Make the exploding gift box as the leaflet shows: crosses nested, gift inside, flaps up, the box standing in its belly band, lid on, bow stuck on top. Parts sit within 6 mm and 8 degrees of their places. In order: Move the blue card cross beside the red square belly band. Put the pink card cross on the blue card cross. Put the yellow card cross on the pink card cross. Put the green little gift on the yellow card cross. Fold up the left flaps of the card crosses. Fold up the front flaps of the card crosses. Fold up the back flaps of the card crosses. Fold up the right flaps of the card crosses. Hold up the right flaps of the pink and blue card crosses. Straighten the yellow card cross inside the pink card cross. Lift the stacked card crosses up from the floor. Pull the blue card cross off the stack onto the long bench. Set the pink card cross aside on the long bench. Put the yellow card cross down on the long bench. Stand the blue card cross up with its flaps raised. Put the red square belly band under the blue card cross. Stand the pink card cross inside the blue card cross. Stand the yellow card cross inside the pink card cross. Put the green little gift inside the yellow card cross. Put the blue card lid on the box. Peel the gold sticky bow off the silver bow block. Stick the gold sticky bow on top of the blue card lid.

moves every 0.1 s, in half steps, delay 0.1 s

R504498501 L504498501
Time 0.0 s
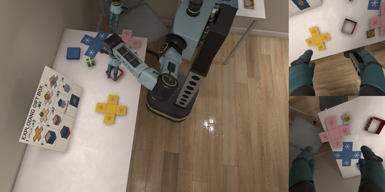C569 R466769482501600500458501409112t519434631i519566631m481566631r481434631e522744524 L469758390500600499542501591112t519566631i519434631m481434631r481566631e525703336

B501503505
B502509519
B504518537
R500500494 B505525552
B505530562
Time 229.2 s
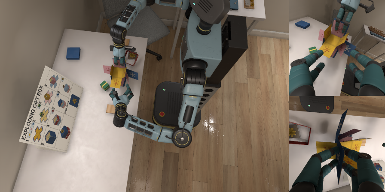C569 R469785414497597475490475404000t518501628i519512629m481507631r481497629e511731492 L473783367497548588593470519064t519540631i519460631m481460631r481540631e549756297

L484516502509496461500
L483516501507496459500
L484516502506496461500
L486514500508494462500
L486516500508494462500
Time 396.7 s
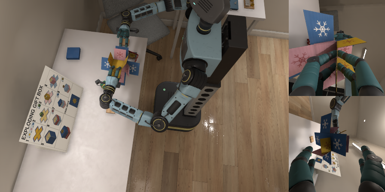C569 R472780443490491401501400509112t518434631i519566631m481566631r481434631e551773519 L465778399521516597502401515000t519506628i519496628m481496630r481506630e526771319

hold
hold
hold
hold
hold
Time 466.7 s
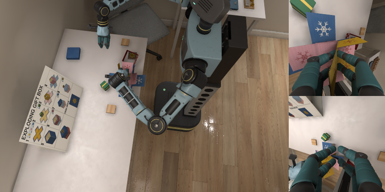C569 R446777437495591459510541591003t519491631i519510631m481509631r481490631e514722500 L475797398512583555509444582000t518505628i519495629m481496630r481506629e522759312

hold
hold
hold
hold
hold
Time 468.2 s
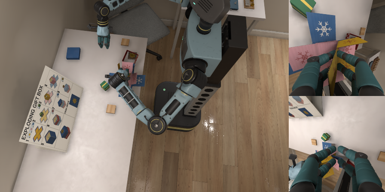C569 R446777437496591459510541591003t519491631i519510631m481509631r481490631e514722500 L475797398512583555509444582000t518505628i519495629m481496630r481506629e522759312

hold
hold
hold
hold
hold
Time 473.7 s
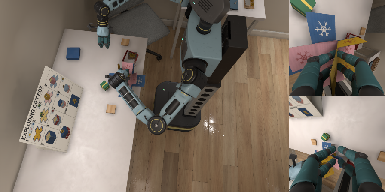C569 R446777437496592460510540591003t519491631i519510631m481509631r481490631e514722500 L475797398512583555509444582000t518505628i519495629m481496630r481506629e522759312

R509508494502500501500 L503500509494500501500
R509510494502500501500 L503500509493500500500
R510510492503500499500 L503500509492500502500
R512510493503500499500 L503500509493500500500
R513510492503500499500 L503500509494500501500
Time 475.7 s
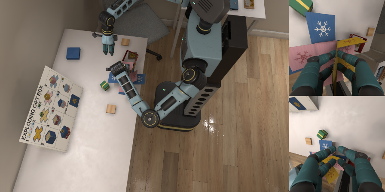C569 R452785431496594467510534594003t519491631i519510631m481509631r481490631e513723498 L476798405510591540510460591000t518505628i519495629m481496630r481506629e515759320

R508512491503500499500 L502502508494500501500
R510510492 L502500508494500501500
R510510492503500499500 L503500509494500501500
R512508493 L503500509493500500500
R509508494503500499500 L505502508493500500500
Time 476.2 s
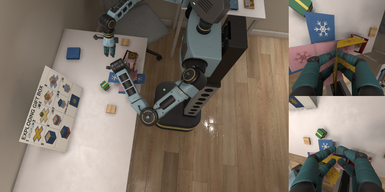C569 R454788429496595469510532594003t519491631i519510631m481509631r481490631e513723497 L476798406510593536510463592000t518505628i519495629m481496630r481506629e513759322

R506506494 L503502507494500501500
R505504496
R504502498
hold
hold
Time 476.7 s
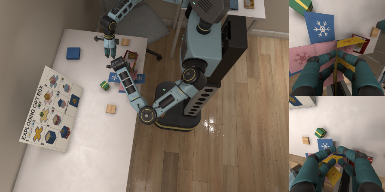C569 R455789428497595470510531595003t519491631i519510631m481509631r481490631e512723496 L476799407510594533511466594000t518505628i519495629m481496630r481506629e512759324

hold
hold
hold
hold
hold
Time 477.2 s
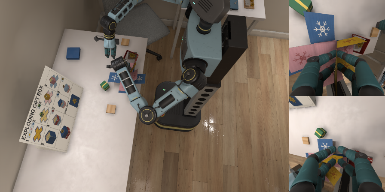C569 R455789428497595469510531595003t519491631i519510631m481509631r481490631e512723496 L476799407509594533511466594000t518505628i519495629m481496630r481506629e512759324

hold
hold
hold
hold
hold
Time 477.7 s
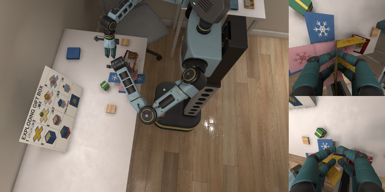C569 R455789428497595469510531595003t519491631i519510631m481509631r481490631e512723496 L476799407509594533511466594000t518505628i519495629m481496630r481506629e512759324

hold
Li500526481r500466474
Lt500480488i500525483m500534472r500465473
hold
hold
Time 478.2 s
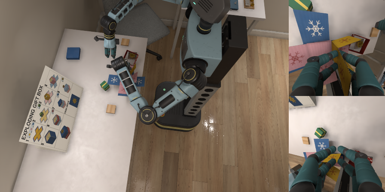C569 R455789428497595469510531595003t519491631i519510631m481509631r481490631e512724496 L476799407509594533511467594000t518507628i519496628m481497629r481507630e512759324

Rt500508497i500492496
Rt500522487i500485493
Rt500525483i500484492
Ri500484492
Ri500484492
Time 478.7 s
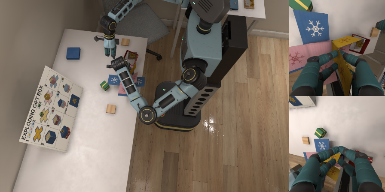C569 R455789428497595469510531595000t519500626i519510631m481509631r481490631e512724496 L476799407509594533511467594000t518507629i519496628m481497629r481507630e512759324

Rt500517487i500484492
Li500524484m500533473r500464471
Ri500484493
hold
hold
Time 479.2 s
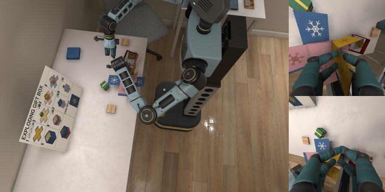C569 R455789428497595469510531595000t519504623i519512631m481509631r481490631e512723496 L476799407509594533511467594000t518507629i519496628m481497629r481508630e512759324

Lt500479487i500524485m500532475
hold
hold
hold
hold
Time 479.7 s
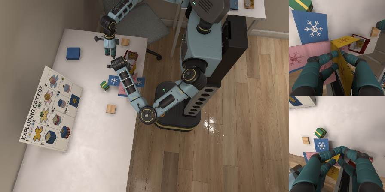C569 R455789428497595469510531595000t519505623i519513631m481509631r481490631e512723496 L476799407509594532511467594000t518507629i519496628m481498629r481508630e512759324

hold
hold
hold
Li500523486m500532476r500463469
hold
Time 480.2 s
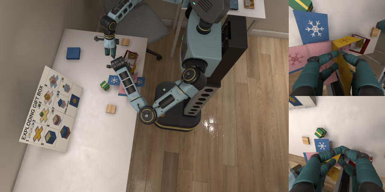C569 R455789428497595469510531595000t519505623i519513631m481509631r481490631e512723496 L476799407509594533511467594000t518507629i519496628m481498629r481508630e512759324

hold
hold
hold
hold
hold
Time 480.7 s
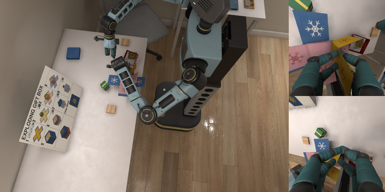C569 R455789428497595469510531595000t519505623i519513631m481509631r481490631e512723496 L476799407509594533511467594000t518507629i519496628m481498629r481508630e512759324

Lt500479486m500531477
hold
Lr500462468
hold
hold
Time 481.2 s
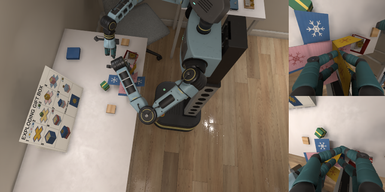C569 R455789428497595469510531595000t519505623i519513631m481509631r481490631e512723496 L476799407509594533511467594000t518507628i519496628m481498629r481508630e512759324

hold
hold
hold
Li500522487m500530478
hold
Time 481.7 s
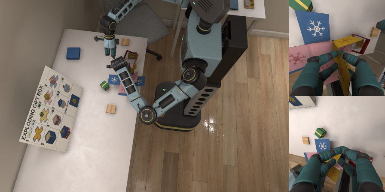C569 R455789428497595469510531595000t519505623i519513631m481509631r481490631e512723496 L476799407509594533511466594000t518507628i519496628m481498629r481508630e512759324

hold
Lr500462467
hold
hold
hold
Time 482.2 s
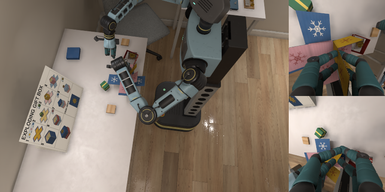C569 R455789428497595469510531595000t519505623i519513631m481509631r481490631e512723496 L476799407509594533511466594000t518507628i519496628m481497629r481507630e512759324

hold
hold
hold
hold
Lm500530479r500462466
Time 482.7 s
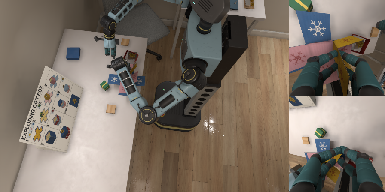C569 R455789428497595469510531595000t519505623i519513631m481509631r481490631e512723496 L476799407509594533511466594000t518507628i519496628m481497629r481507630e512759324

hold
hold
hold
hold
hold
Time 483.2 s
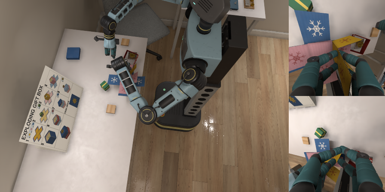C569 R455789428497595469510531595000t519505623i519513631m481509631r481490631e512724496 L476799407509594533511467594000t518507628i519496628m481497629r481507630e512759324

hold
hold
hold
hold
hold
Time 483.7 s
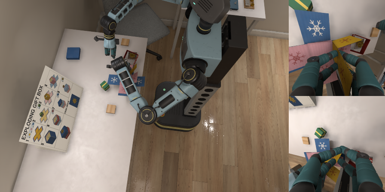C569 R455789428497595469510531595000t519505623i519513631m481509631r481490631e512724496 L476799407509594533511467594000t518507628i519496628m481497629r481507630e512759324

Lt500479486m500530480r500462465
hold
hold
hold
hold
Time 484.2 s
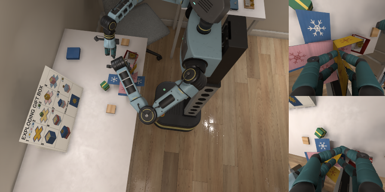C569 R455789428497595469510531595000t519505623i519513631m481509631r481490631e512724496 L476799407509594533511467594000t518506628i519496628m481497630r481507630e512759324

hold
hold
hold
hold
hold
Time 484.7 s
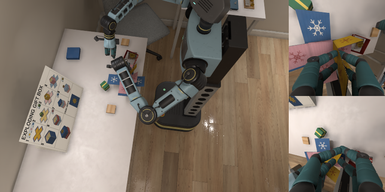C569 R455789428497595469510531595000t519505623i519513631m481509631r481490631e512724496 L476799407509594533511467594000t518506628i519496628m481497630r481507630e512759324

Li500522487r500462464
hold
hold
hold
hold
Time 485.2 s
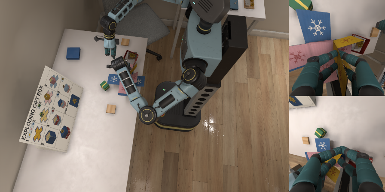C569 R455789428497595469510531595000t519505623i519513631m481509631r481490631e512724496 L476799407509594532511467594000t518506628i519495628m481496630r481507630e512759324

hold
hold
hold
hold
hold
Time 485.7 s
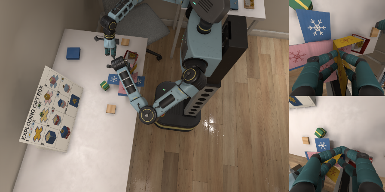C569 R455789428497595469510531595000t519505623i519513631m481509631r481490631e512724496 L476799407509594532511467594000t518506628i519495628m481496630r481507630e512759324

hold
hold
hold
hold
hold
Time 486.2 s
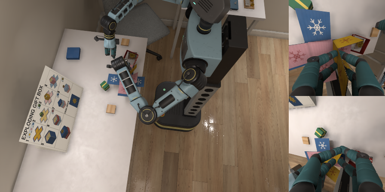C569 R455789428497595469510531595000t519505623i519513631m481509631r481490631e512723496 L476798407509594532511467594000t518506628i519495629m481496630r481507630e512759324

hold
hold
hold
hold
Li500522488m500532478r500462464
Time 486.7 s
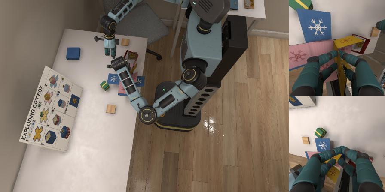C569 R455789428497595469510531595000t519505623i519513631m481509631r481490631e512724496 L476799407509594532511467594000t518506628i519495629m481496630r481506629e512759324

hold
hold
hold
hold
hold
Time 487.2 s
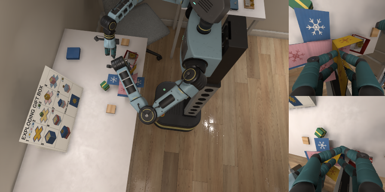C569 R455789428497595469510531595000t519505623i519513631m481509631r481490631e512724496 L476799407509594532511467594000t518506628i519495629m481496630r481506629e512759324

hold
hold
hold
hold
hold
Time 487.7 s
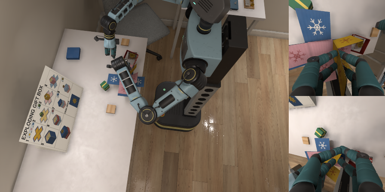C569 R455789428497595469510531595000t519505623i519513631m481509631r481490631e512723496 L476798407509594532511467594000t518506628i519495629m481496630r481506629e512759324

hold
hold
hold
Lt500480487i501523486m500532477
hold
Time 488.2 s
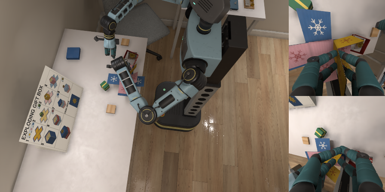C569 R455789428497595469510531595000t519505623i519513631m481509631r481490631e512724496 L476799407509594532511467594000t518506628i519495629m481496631r481506629e512759324

Rt500493505i500487494
Rt500477508i500484493
Rt500477507i500484493
Rt500473506i500484492
Rt500474503i500487492
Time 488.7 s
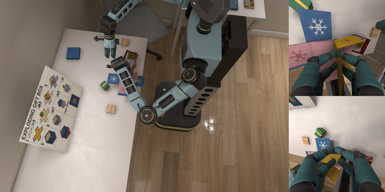C569 R455789428497595469510531595000t519483631i519500626m481509631r481490631e512724496 L476799407509594532511467594000t518506628i519495629m481495631r481506629e512759324

Rt500475500i500491493
Rt500480498i500493494
Ri500496494
Ri500497495
Ri500497495
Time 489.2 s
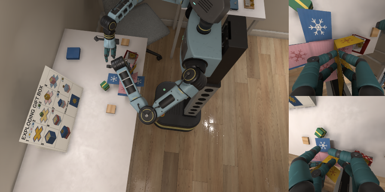C569 R455789428497595469510531595019t519452631i519488616m481509631r481490631e512724496 L476799407509594532511467594000t518506628i519495629m481496631r481506629e512759324

Ri500497495
Ri500498494
Ri500498495
Ri500498495
Ri500498494
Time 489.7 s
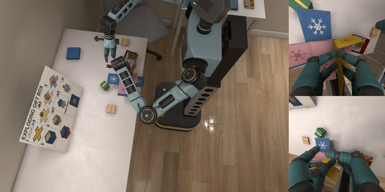C569 R455789428497595469510531595017t519452631i519484609m481509631r481490631e512724496 L476798407509594532511467594000t518506628i519495629m481495631r481506629e512759324

Ri500498494
hold
hold
hold
Lt500480488i501523487m501533476
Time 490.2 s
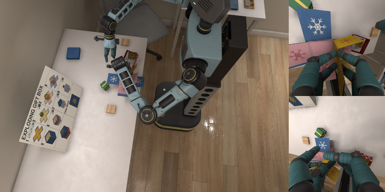C569 R455789428497595469510531595015t519452631i519482603m481509631r481490631e512724496 L476798407509594532511467594000t518506628i519495629m481495631r481506629e512759324

hold
hold
hold
hold
hold
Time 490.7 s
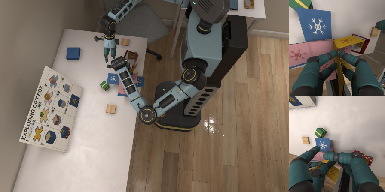C569 R455789428497595469510531595015t519452631i519482603m481509631r481490631e512724496 L476798407509594532511467594000t518506628i519495629m481495631r481506629e512759324

hold
hold
hold
hold
hold
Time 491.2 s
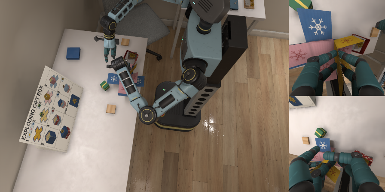C569 R455789428497595469510531595015t519452631i519482603m481509631r481490631e512723496 L476798407509594533511467594000t518506628i519494629m481495631r481506629e512759324

hold
hold
hold
hold
Li501524485
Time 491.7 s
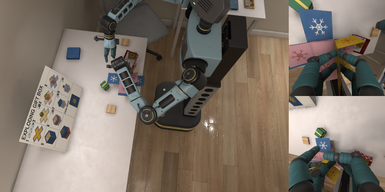C569 R455789428497595469510531595015t519452631i519482603m481509631r481490631e512724496 L476799407509594532511467594000t518505628i519494629m481495631r481506629e512759324

hold
hold
hold
hold
hold
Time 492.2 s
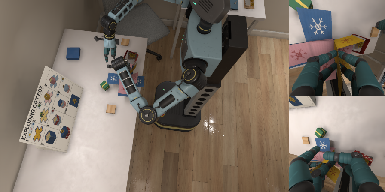C569 R455789428496595469510531595015t519452631i519482603m481509631r481490631e512723496 L476798407509594532511467594000t518505628i519494629m481495631r481506629e512759324

hold
Lt500481489i501524486m501534475
hold
hold
hold
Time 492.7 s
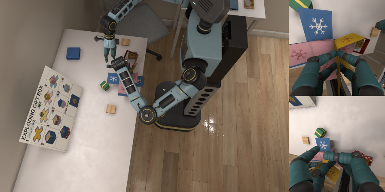C569 R455789428497595469510531595015t519452631i519482603m481509631r481490631e512724496 L476798407509594532511467594000t518506628i519495629m481495631r481506629e512759324

hold
hold
hold
hold
hold
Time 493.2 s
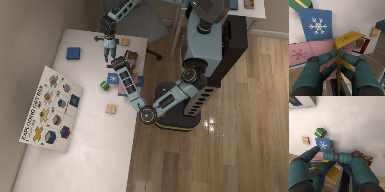C569 R455789428497595469510531595015t519452631i519482603m481509631r481490631e512724496 L476799407509594532511467594000t518506628i519495629m481495631r481506629e512759324

hold
hold
hold
hold
hold
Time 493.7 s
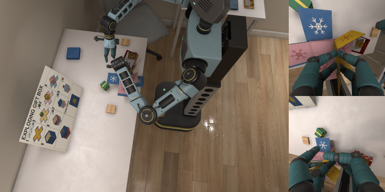C569 R455789428497595469510531595015t519452631i519482603m481509631r481490631e512724496 L476798407509594533511467594000t518505628i519494629m481495631r481506629e512759324

hold
hold
hold
hold
hold
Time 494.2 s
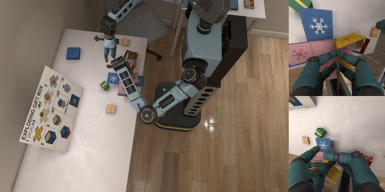C569 R455789428497595469510531595015t519452631i519482603m481509631r481490631e512724496 L476799407509594533511467594000t518505628i519494629m481495631r481506629e512759324

hold
Lt500482489i501525485m501534474
hold
hold
hold
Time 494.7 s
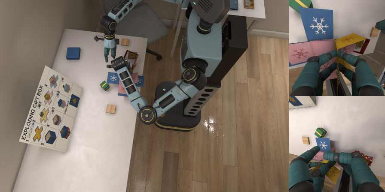C569 R455789428497595469510531595015t519452631i519482603m481509631r481490631e512724496 L476799407509594532511467594000t518505628i519494629m481495631r481505629e512759324

hold
hold
hold
hold
Li501525484m501535473r500464466
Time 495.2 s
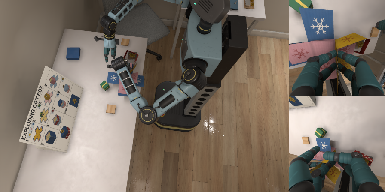C569 R455789428496595469510531595015t519452631i519482603m481509631r481490631e512723496 L476799407509594532511467594000t518505628i519494629m481495631r481505629e512759324

hold
R502502497
R501506491
R500514481503500499500
R499520473504500498500
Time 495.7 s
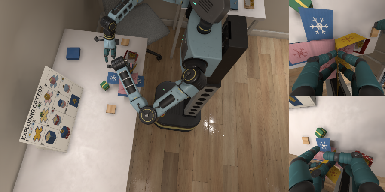C569 R455790427497595469510531595015t519452631i519482603m481509631r481490631e512724496 L476798407509594532511467594000t518505628i519494629m481495631r481506629e512759324

R499524468505500496500
R500528467
R500528467502502497500
R500528467502502497500e491514456
R499528466502502497500
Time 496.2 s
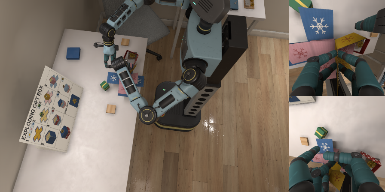C569 R454795421499596472511528595015t519452631i519482603m481509631r481490631e510727488 L476798407509594532511467594000t518505628i519494629m481495631r481506629e512759324

R499526466502500497500
R499526466502500497500
R500524467502500497500
R502526468504500498500
R504526469504500498500
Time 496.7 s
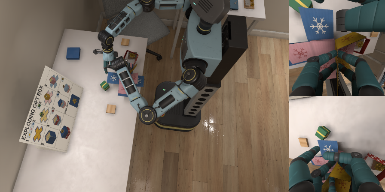C569 R454801414502596474512526596015t519451631i519482603m481509631r481490631e509730478 L476798407509594532511467594000t518505628i519494629m481495631r481505629e512759324

R507528471
R512528474501500498500
R517528478
R520528480
R524526482
